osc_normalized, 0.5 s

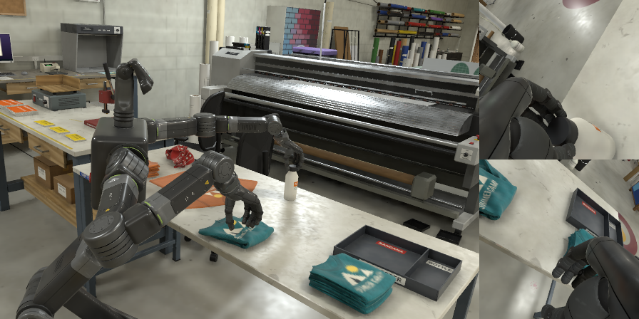R 332 -370 232, 0 0 -100, 87 48 0, 36, tips 15 21 124, 21 72 125, 4 72 125, -13 72 121, -28 75 109. L 739 298 157, 0 -1 -100, -100 -5 0, 30, tips 14 -24 124, 21 -69 125, 4 -69 125, -12 -63 122, -28 -65 109. Base. Camera 63 -1424 778, 23 92 -31, 97 -22 6

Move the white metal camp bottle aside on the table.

[-0.002, -0.001, 0.000, 0.000, 0.000, 0.000, 0.25, 0.000, 0.000, 0.000, 0.000, 0.000, 0.000, 0.000, 0.000, 0.000, 0.000, 0.000, 0.000, 0.000, 0.000, 0.000, 0.016, -0.005, 0.018, -0.007, -0.003, -0.006, 0.68, -0.005, 0.042, 0.024, 0.004, -0.019, 0.006, 0.004, -0.007, 0.005, 0.000, 0.000, 0.000, 0.000, 0.000, 0.000, 0.000, 0.000, 0.000]
